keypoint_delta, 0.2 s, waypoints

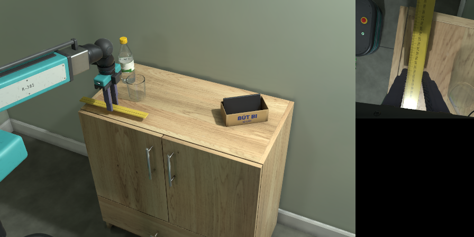R -316 1107 1473, -1 100 1, 41 0 91, 33. Camera 1943, -3 63 78, 100 4 0

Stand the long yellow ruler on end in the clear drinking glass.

R521455506493499544467498484
